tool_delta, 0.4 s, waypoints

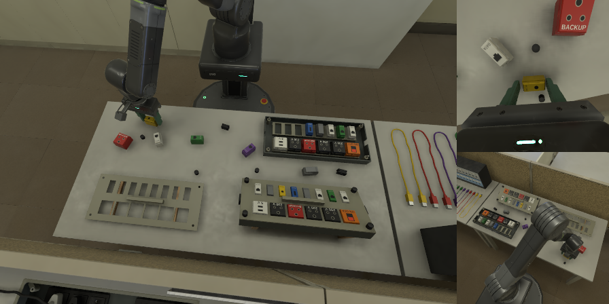R -302 684 450, 0 100 1, -96 0 28, 55. Base. Camera 1430, -2 91 42, 100 2 0

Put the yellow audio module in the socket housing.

R500501497500500500477 B500500500
